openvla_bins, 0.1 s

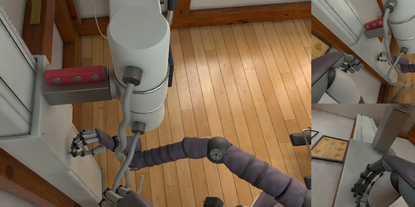R -295 179 1115, -91 31 -29, -3 -72 -69, 17, tips 12 25 139, 22 60 141, 4 56 140, -12 52 136, -27 54 120. L -26 235 612, 0 46 89, 78 56 -29, 114, tips 15 24 137, 21 -109 141, 4 -109 140, -13 -110 136, -28 -111 118. Camera 2114, 1 -46 -89

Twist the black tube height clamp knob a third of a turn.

128 128 128 124 127 127 5 129 129 128 128 128 128 128 128 128 128 128 128 128 128 128 128 128 128 128 128 128 255 128 128 128 128 128 128 128 128 128 128 128 128 128 128 128
